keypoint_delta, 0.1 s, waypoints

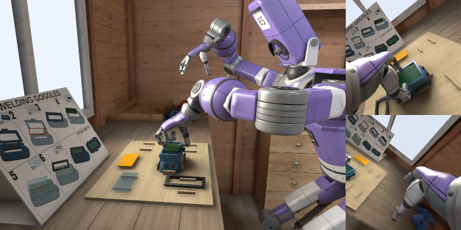R 103 61 1102, 0 100 0, -100 0 7, 96, tips 15 -12 123, 21 106 124, 4 106 125, -13 107 122. L 0 299 785, 0 100 4, 99 0 -14, 28, tips 16 -18 107, 16 -78 108, 6 -45 63, -10 -43 56. Camera 365, 0 23 97, 100 0 0

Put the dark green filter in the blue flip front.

R500501500 L500498500495501501504501500t500500499i501501500m500500501r500500500
